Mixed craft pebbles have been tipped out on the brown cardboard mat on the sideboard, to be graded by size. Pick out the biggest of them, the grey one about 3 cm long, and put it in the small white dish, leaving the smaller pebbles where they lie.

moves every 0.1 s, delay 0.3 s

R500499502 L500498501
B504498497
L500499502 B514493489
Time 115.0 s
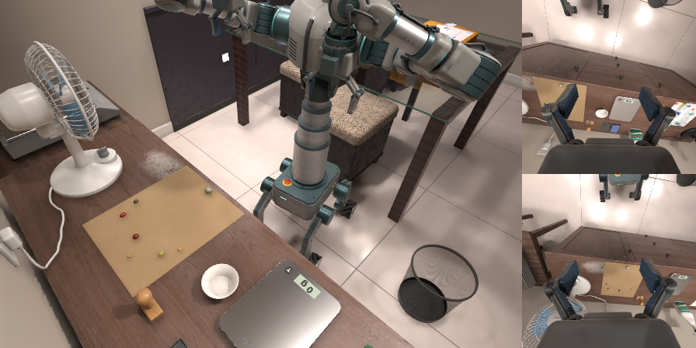C544 R477588480500600500581500442096e428570531 L538598411500600500581500442096e609579411

B528486480
B540480471
B548475465
B552473462
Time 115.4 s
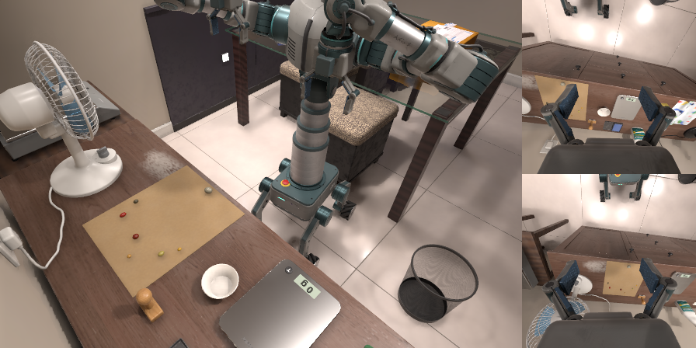C544 R469587479499600500579501439096e422570532 L527598407499600500579501439096e599579406

R499498504 B551474462
B545478466
B535483473
B523490482
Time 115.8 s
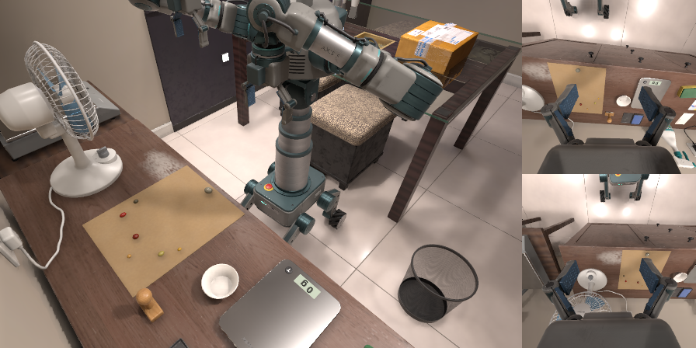C544 R441588479500600500572500431096e400571537 L492598402500600500572500431096e563579392

hold
hold
hold
hold
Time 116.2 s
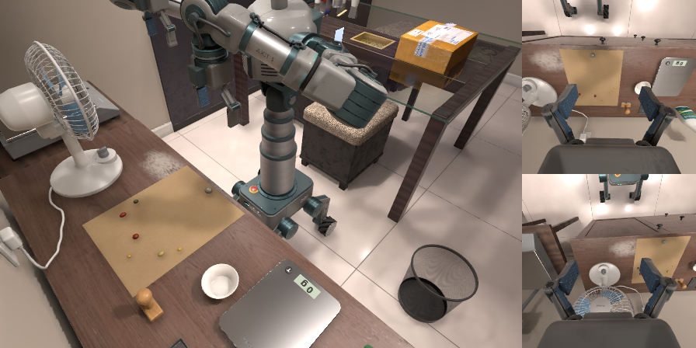C544 R427588480501600500568499427096e391570539 L474598400501600500568499427096e546579386

hold
hold
hold
hold
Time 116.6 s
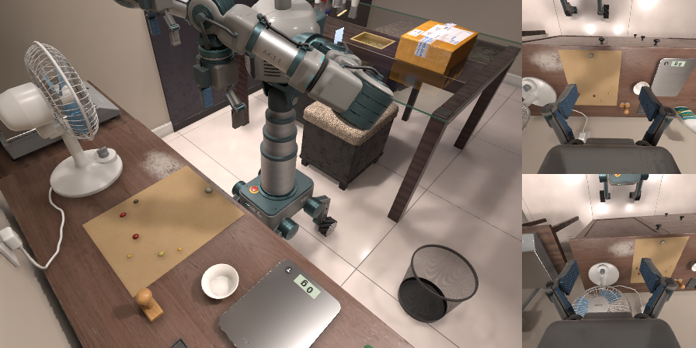C544 R430588479500600500568500427096e391570538 L476598399500600500568500427096e546579385

hold
hold
L497509504500506500460e499501500
L493519507500512500460e499500500
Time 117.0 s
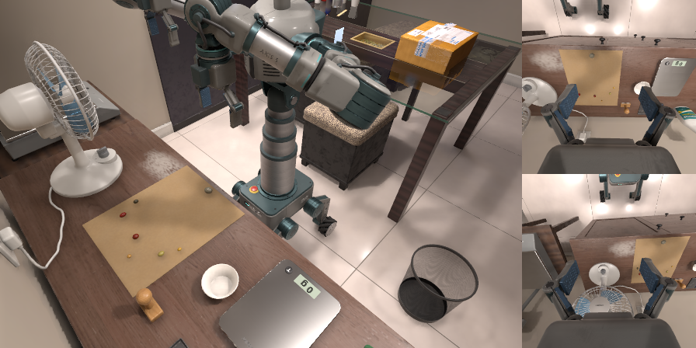C544 R429588480500600500568500427096e391570539 L476598400500600500568500427096e546579386

L490524508500516500460e498497501
L488525508500518500471e497495501
L488528509500518500500e495500500
L488529509500518501500
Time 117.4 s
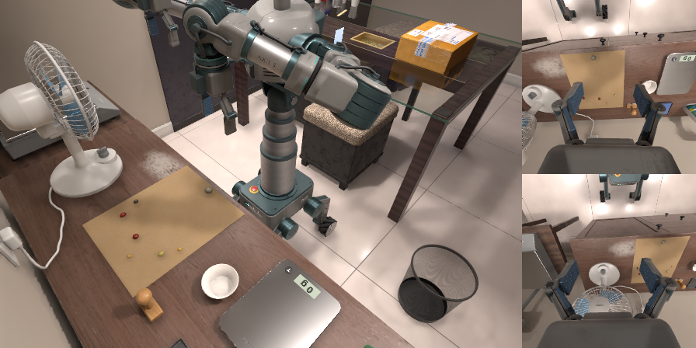C544 R429588479500600500568500427096e391570539 L472607402501600500554500416054e546578386

L489529508500518501500
L489528508500518501500
L490528509500517500500
L490527509500518500500e488511499
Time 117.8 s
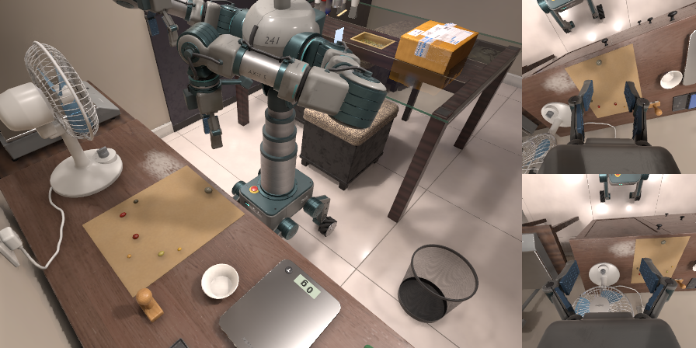C544 R429588479500600500568500427096e391570539 L468618405500600500532500405053e543581385

L490527508500518501500
L491527506500518501500
L492530505500518500500
L493531504500518500500
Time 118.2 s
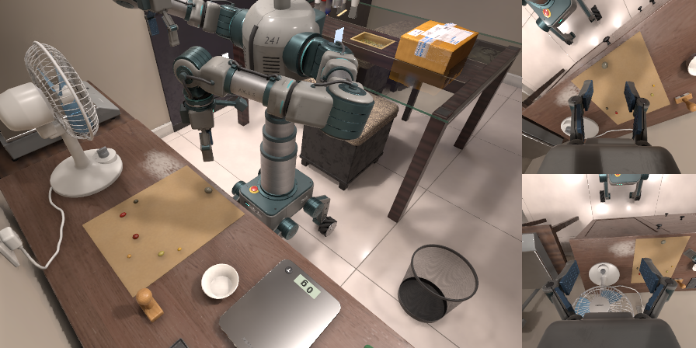C544 R429588479500600500568500427096e391570539 L463631408500600500506500400053e539586385

L495531504499517501500
L497530504499517501500
L498528503500515501500
L498524501500511500500
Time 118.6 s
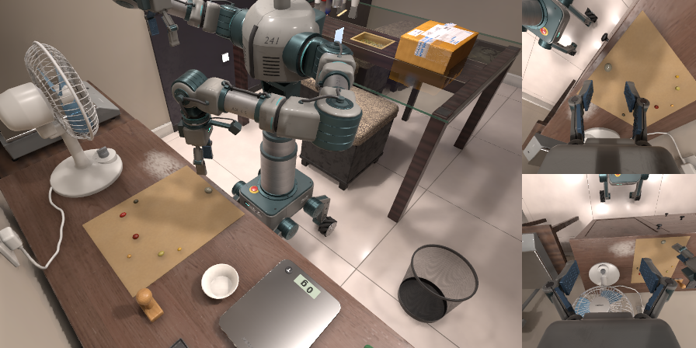C544 R429588479500600500568500427096e391570539 L460645409500600500480500402053e535593384

L499514500
L501504501
L501500502500500501500
L501499501
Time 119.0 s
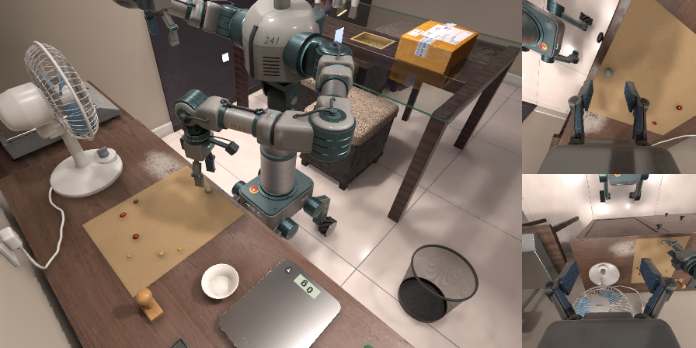C544 R429588479500600500568500427096e391570539 L459655410501600500464500407053e534599384

hold
hold
hold
hold
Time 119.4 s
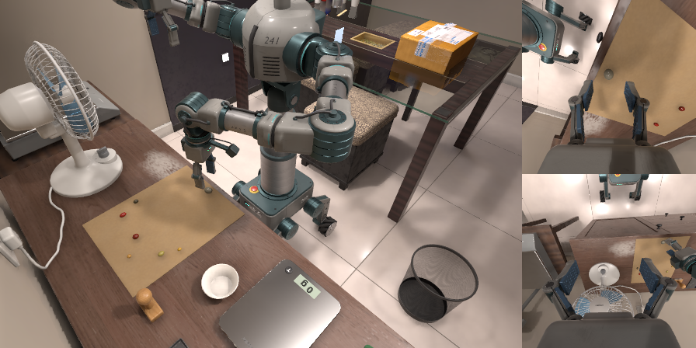C544 R429588479500600500568500427096e391570539 L459656410500600500464500407053e535599384

L501497502
hold
L501497502
hold
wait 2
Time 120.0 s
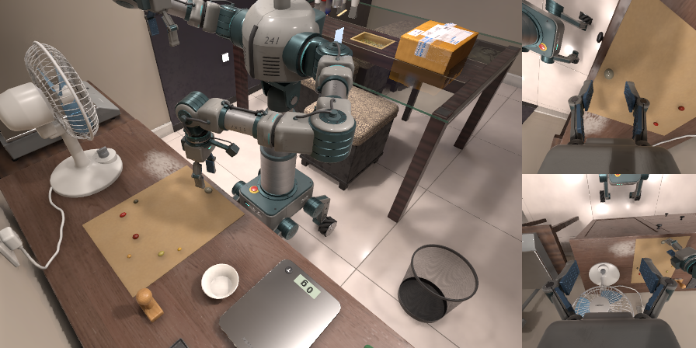C544 R429588479500600500568500427096e391570539 L459655410500600500464500407053e535599384

L501507501
L502515500
L502520500
L501521500500500500500
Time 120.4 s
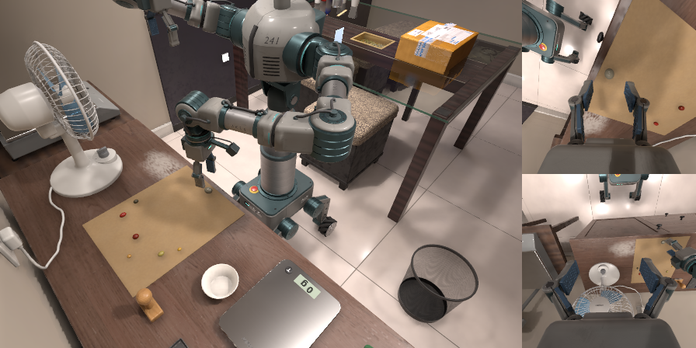C544 R429588480500600500568500427096e391570539 L459657410500600500464500407053e535599384

L501517501
L501511501
L501506501
L501502501
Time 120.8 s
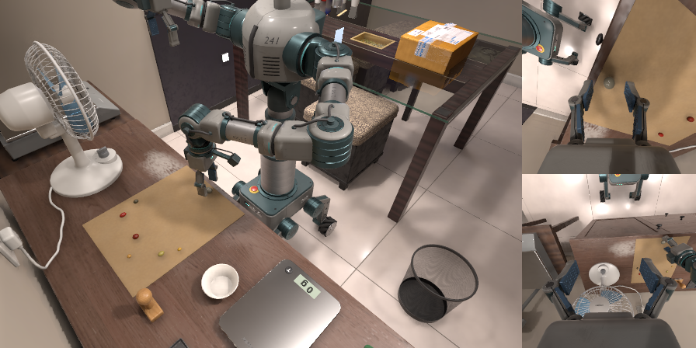C544 R429588479500600500568500427096e391570539 L459665410500600500464500407053e535604384

hold
hold
hold
L500499501500500500460
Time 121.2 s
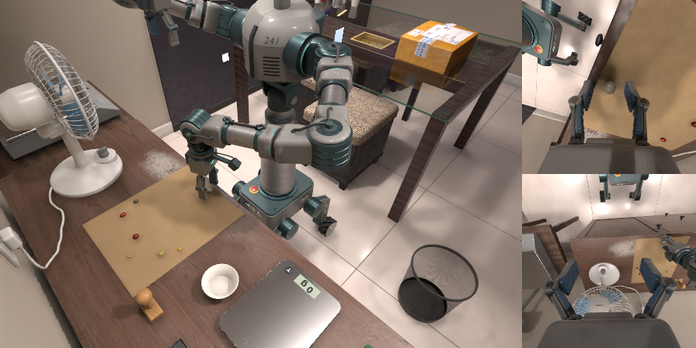C544 R429588479500600500568500427096e391570539 L459667410500600500464500407053e535605384

L500499501500500500460
L501499501500500500460
L501498501500500500461
hold
hold
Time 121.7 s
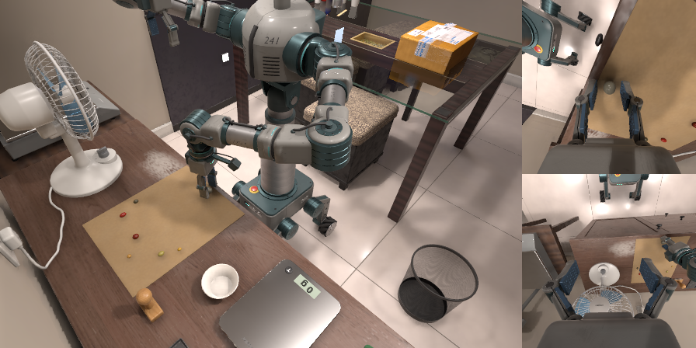C544 R429588479500600500568500427096e391570539 L459667410500600500464500407020e535605384

L501494501
L501487500
L501480501
L502477502
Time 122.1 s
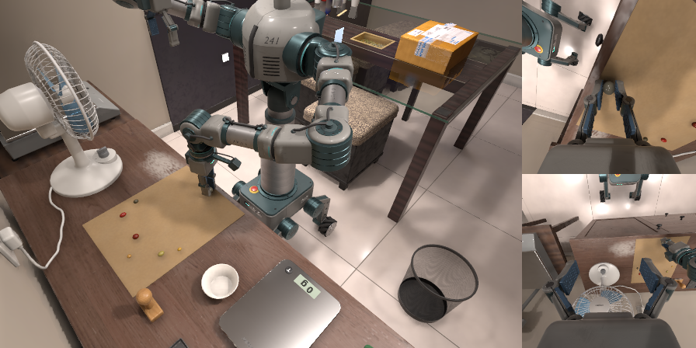C544 R429588479500600500568500427096e391570539 L460667410500600500464500407019e535605384

L501482502
L501491502
L500497501
hold
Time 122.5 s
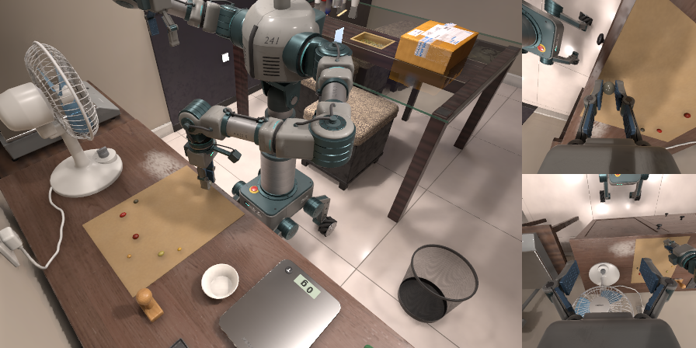C544 R429588480500600500568500427096e391570539 L460659410500600500464500407019e535601384

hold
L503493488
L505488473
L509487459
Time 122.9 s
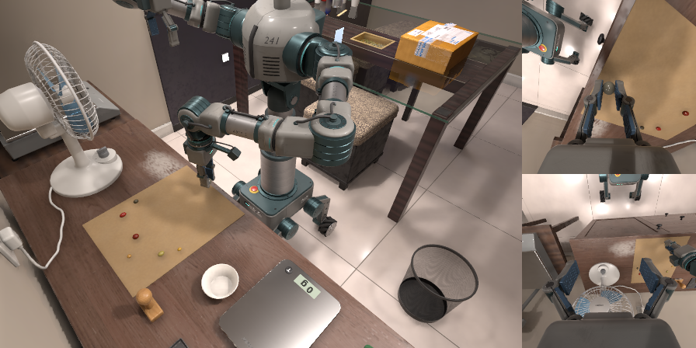C544 R429588479500600500568500427096e391570539 L460658410500600500464500407019e535601384

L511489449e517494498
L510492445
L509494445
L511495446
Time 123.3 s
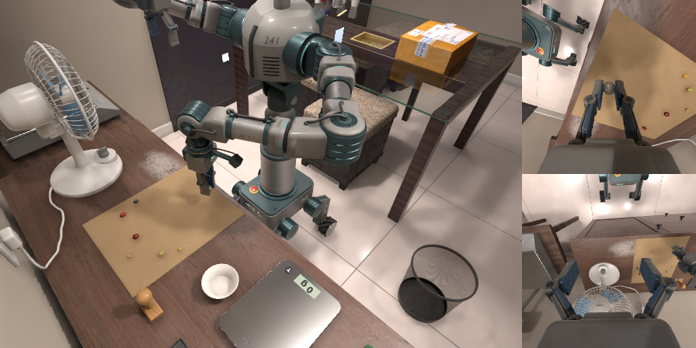C544 R429588480500600500568500427096e391570539 L463654394500600501464501407015e542599383

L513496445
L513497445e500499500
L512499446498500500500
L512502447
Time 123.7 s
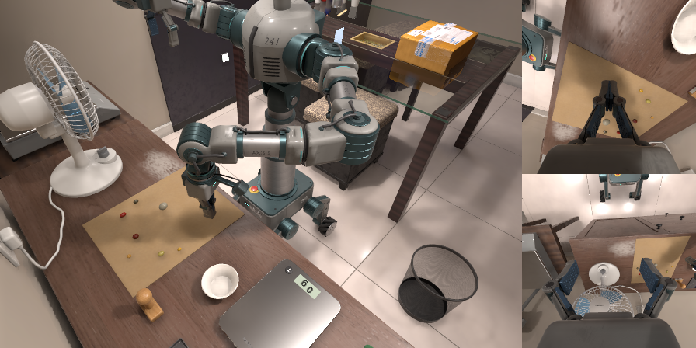C544 R429588479500600500568500427096e391570539 L467653370500600501464501407000e547599383

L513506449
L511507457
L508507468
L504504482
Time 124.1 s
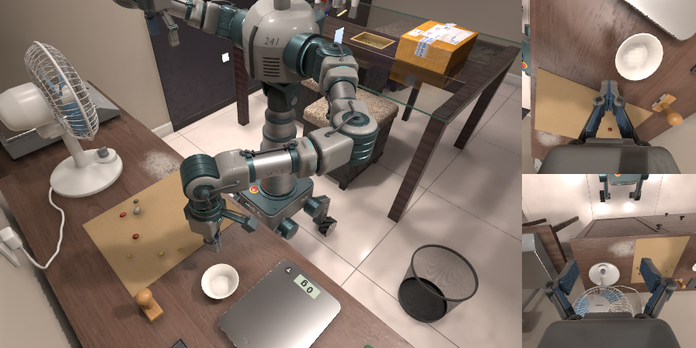C544 R430588479500600500568500427096e391570539 L473654346500600501464501407000e544600383

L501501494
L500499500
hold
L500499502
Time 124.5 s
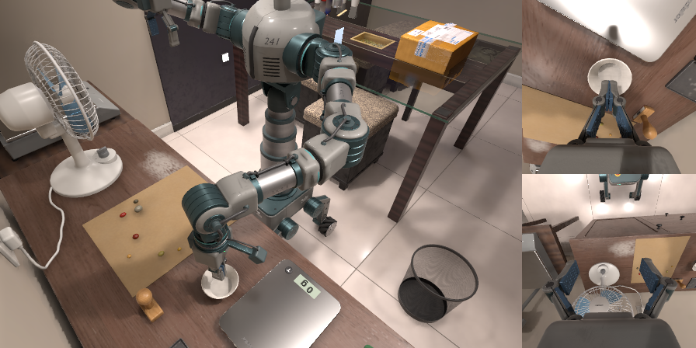C544 R430588479500600500568500427096e391570539 L475657337500600500464500407000e541601383

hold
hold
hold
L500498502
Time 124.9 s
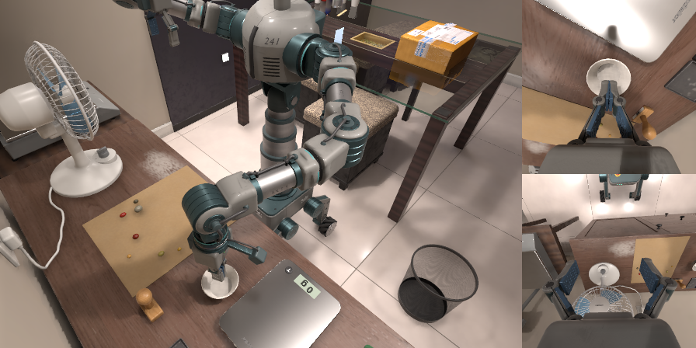C544 R430588479500600500568500427096e391570539 L475657337500600500464500407000e541601383

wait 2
L490495510500501500540e490496501
L480492519500501500540
L471490529500501500540
L465491536500502500540
L461492539500502500526
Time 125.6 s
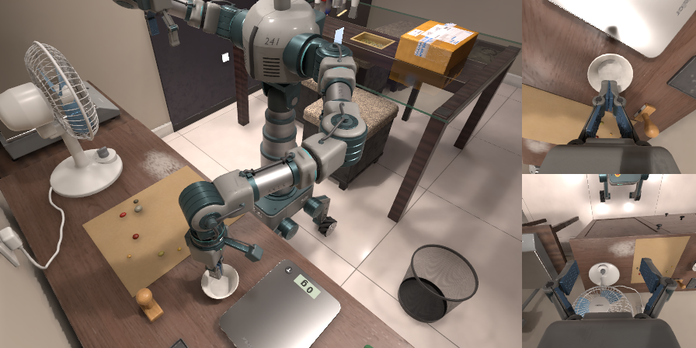C544 R430588479500600500568500427096e391570539 L469655341500600500463500407018e539600383

L459494538e469498507
L459497538500502500500
L461499537
L460500537500502501500
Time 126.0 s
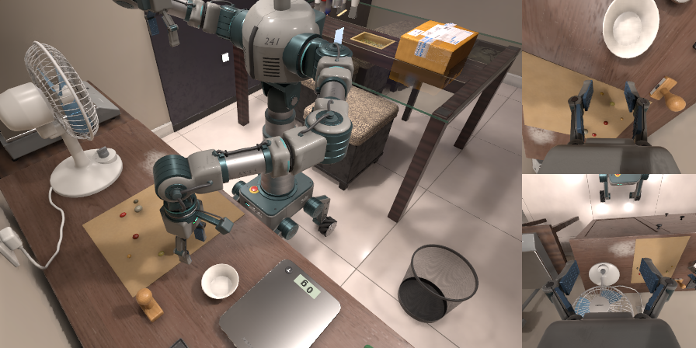C544 R430588479500600500568500427096e391570539 L452653357500600500461500408053e529599385

L459500536e461500515
L459500536501502500500
L459499537500502500500
L461502537500502501500
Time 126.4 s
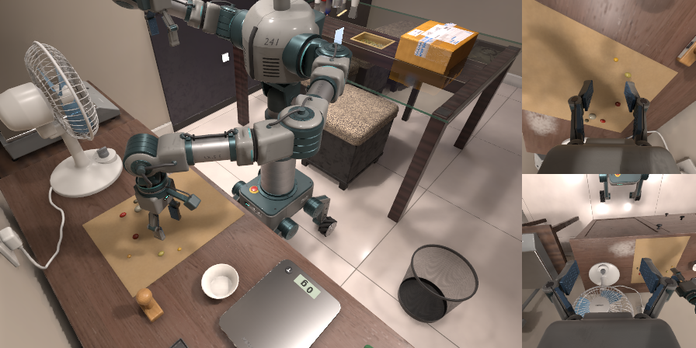C544 R430588479500600500568500427096e391570539 L437654370500600500459500409053e515599390

L463502536
L469503531500501501500
L476502525
L487501514500501500500e483499515
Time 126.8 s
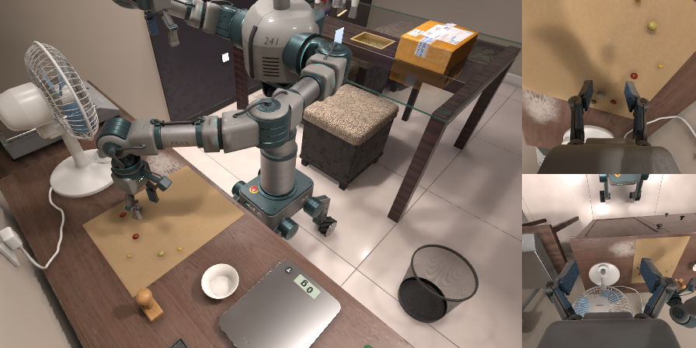C544 R429588480500600500568500427096e391570539 L420655386500600500456500410053e499600399

L495500506
hold
hold
hold
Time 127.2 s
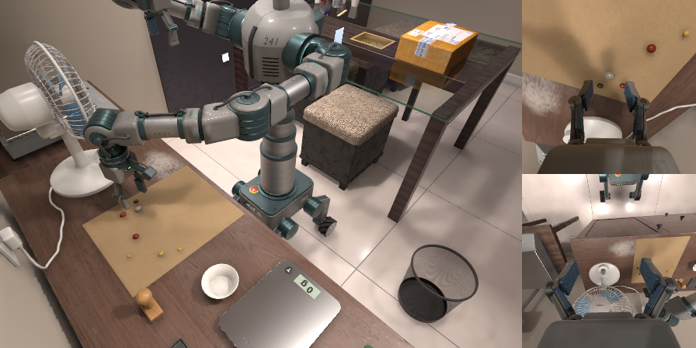C544 R429588480500600500568500427096e391570539 L412656393501600500455501411053e492600405

hold
hold
L504499499
hold
hold
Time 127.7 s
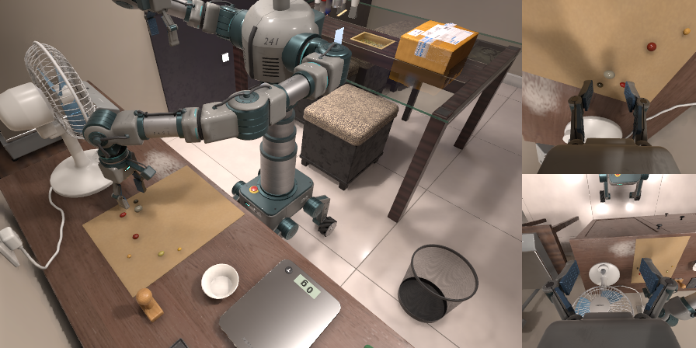C544 R429588480500600500568500427096e391570539 L412656393500600500455500411053e492600405

hold
L502506500499501501500
L502514499499502501500
L502518499500502500500
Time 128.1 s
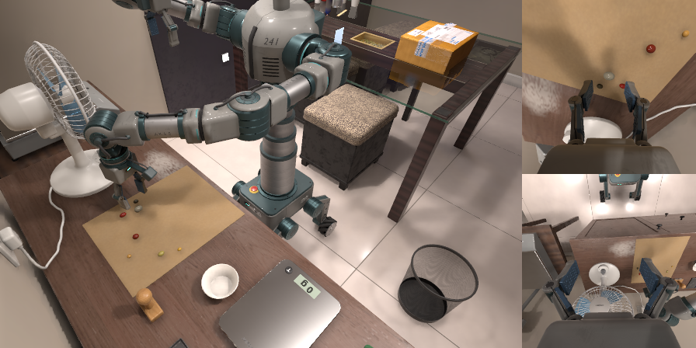C544 R429588480500600500568500427096e391570539 L413656392500600500455500411053e492600404

L502517500500502500500
L502514501
L502510501
L501506501
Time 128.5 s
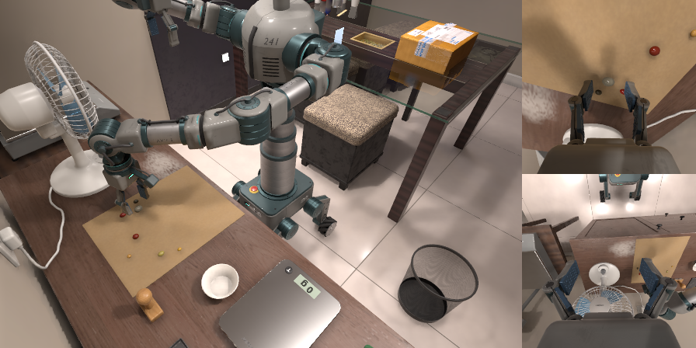C544 R429588480500600500568500427096e391570539 L413664392500600500453500412053e493604404

L501502501
hold
hold
hold
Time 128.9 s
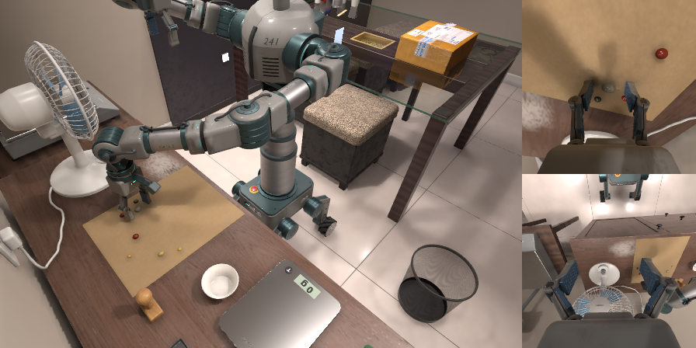C544 R429588480500600500568500427096e391570539 L413667392500600500452500412053e493606404

L502499501500500500460
L502499501500500500460
L501498500500500500460
L501498500500500500463
hold
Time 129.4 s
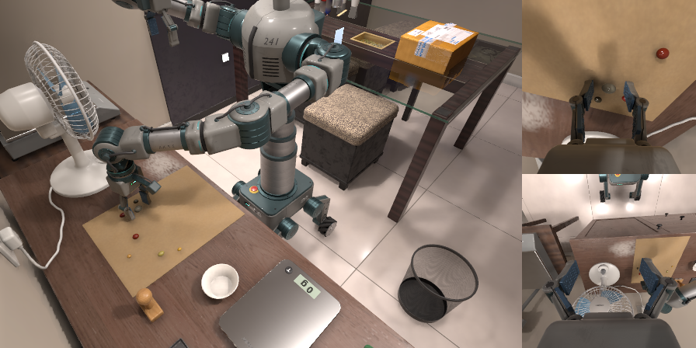C544 R429588480500600500568500427096e391570539 L413667392500600500452500412028e493606404

hold
L502495501
L502486501
L502479500
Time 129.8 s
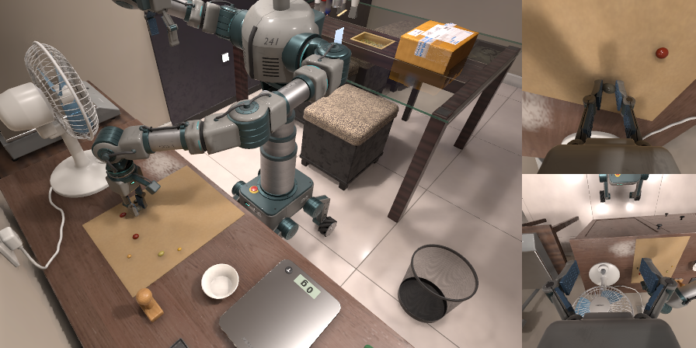C544 R429588480500600500568500427096e391570539 L413667392500600500452500412021e492606404

L502477500
L502483501
hold
L501497501
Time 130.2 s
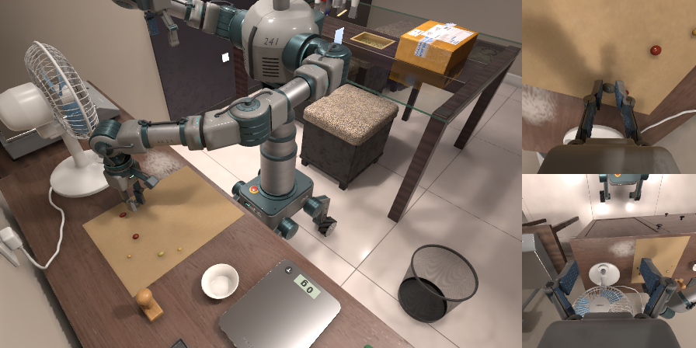C544 R429588480500600500568500427096e391570539 L413659392500600499452499412020e493603404

hold
L502498500
L507495496
L515491489
L525488479e519493485
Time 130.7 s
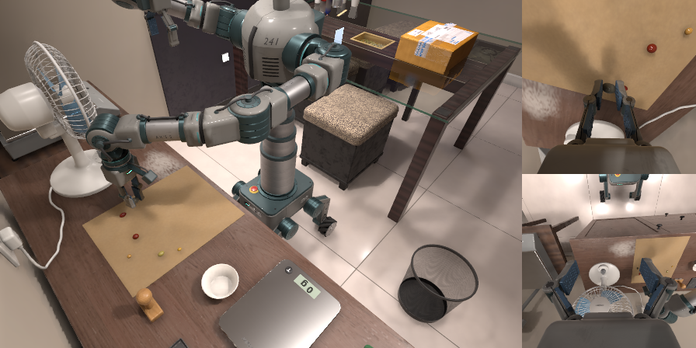C544 R429588480500600500568500427096e391570539 L413659392500600500452500412020e493602404

L533487470
L538488465
L541493464
L543495464
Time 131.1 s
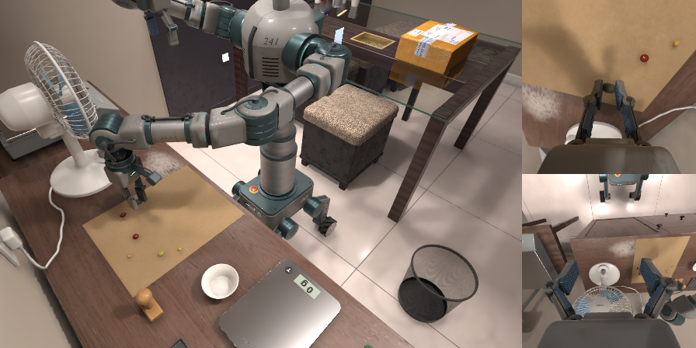C544 R429588480500600500568500427096e391570539 L422654384499600499452499412020e502599397

L544496464e532498485
L544497464
L544498464
L544500464
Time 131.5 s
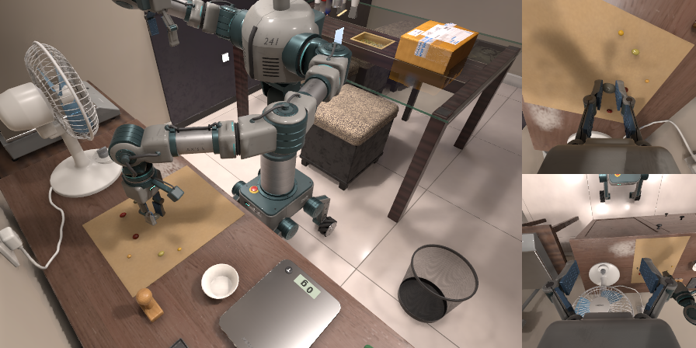C544 R429588480500600500568500427096e391570539 L439652368499600500452499412020e518599389

L542501462e524501494
L540502462
L538503463500500500500
L535505468
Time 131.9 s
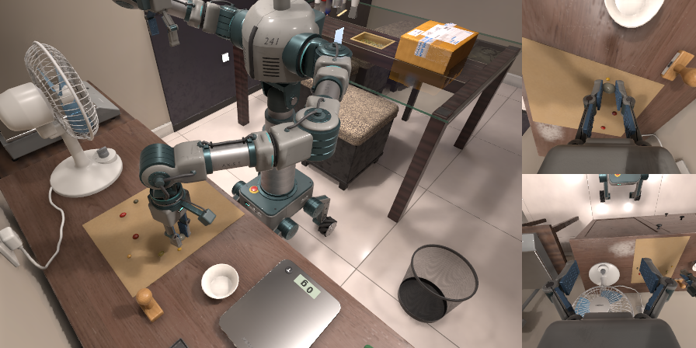C544 R429588479500600500568500427096e391570539 L455653354499600500452500412020e532599385

L530506475
L520504484
L510501493
hold
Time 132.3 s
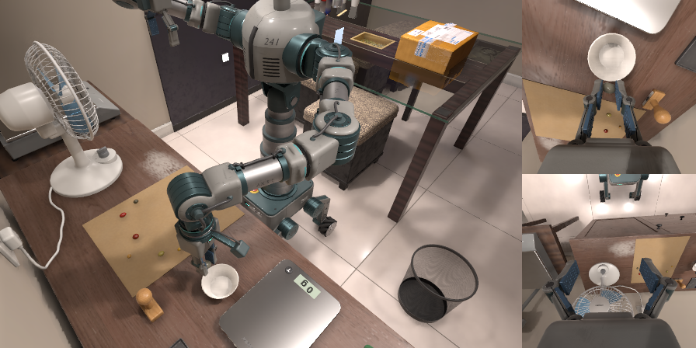C544 R430588479500600500568500427096e391570539 L471655339499600501452500412020e539601383

L500499502
hold
hold
hold
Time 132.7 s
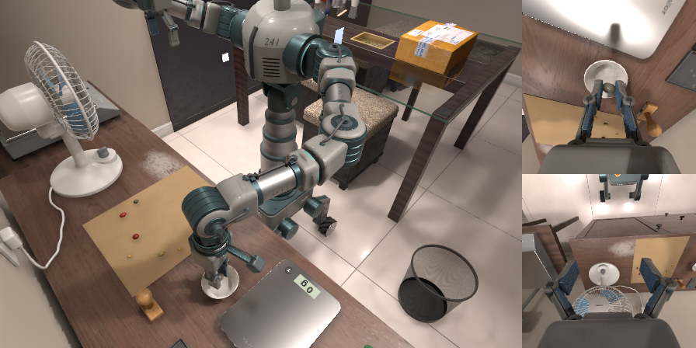C544 R430588479500600500568500427096e391570539 L475657335500600500452500412020e540601383

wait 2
L499497503
L498497503
hold
L500498502
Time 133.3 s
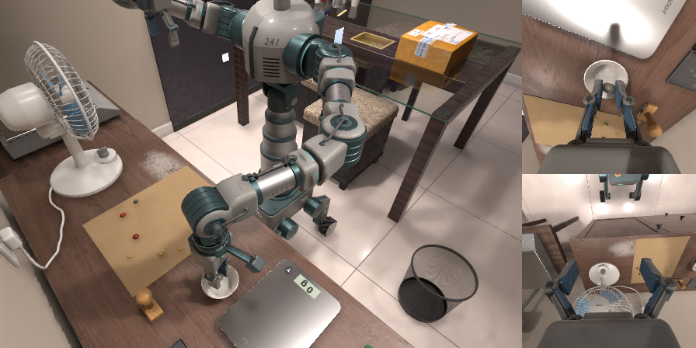C544 R430588479500600500568500427096e391570539 L475657335500600500452500412020e540601383

hold
hold
L501504503
L501513504e496504500
L501517503
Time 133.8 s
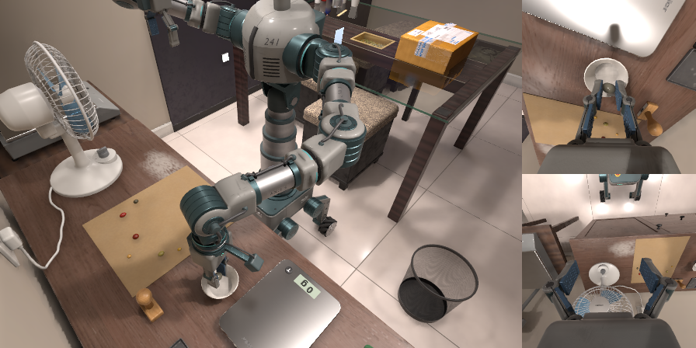C544 R430588479500600500568500427096e391570539 L474657335500600500452500412020e540601383

L501514503
L501511503
L501509503
L502506503
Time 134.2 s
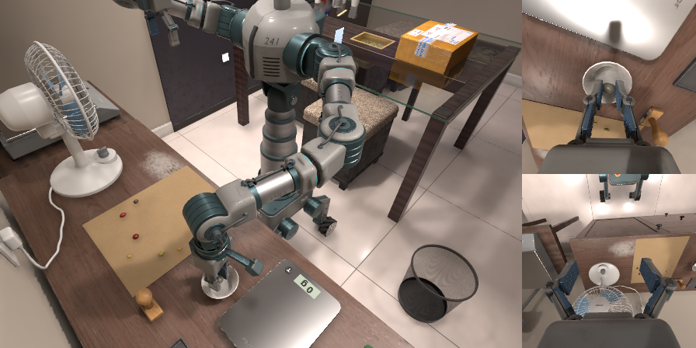C544 R430588479500600500568500427096e391570539 L475663336500600500452500412020e540603383

hold
hold
L500498502500500499514
L500498502500500499507
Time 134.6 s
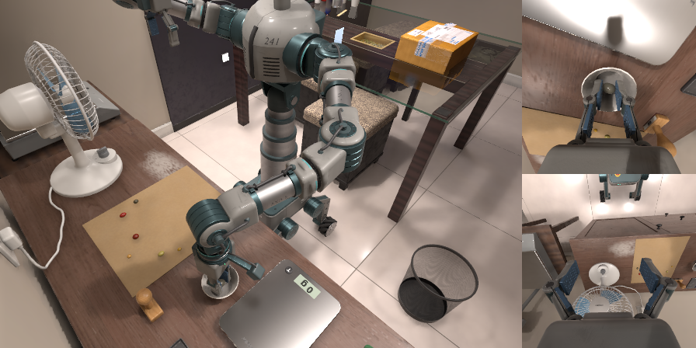C544 R430588479500600500568500427096e391570539 L475667337500600500452500412020e541605383

hold
L500493502
L501485502
L501474502
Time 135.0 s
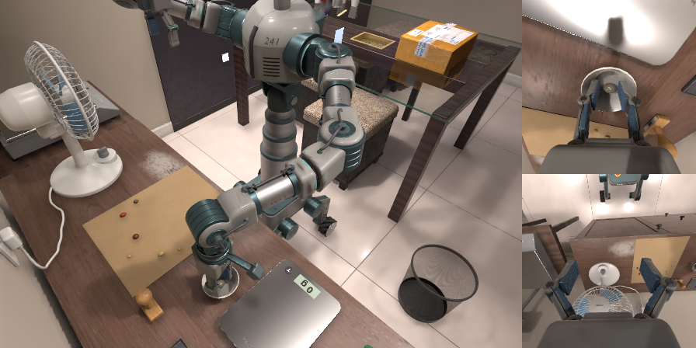C544 R430588479500600500568500427096e391570539 L475667337501600500452501412027e541605383

L500465501
L500459501
L501457501
L501460501e493481502
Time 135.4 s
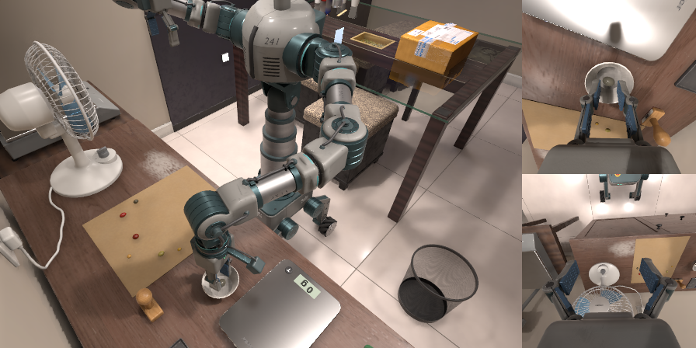C544 R430588479500600500568500427096e391570539 L475657337500600500452500412028e541601383

L499466502
L499477503
L499490502
hold
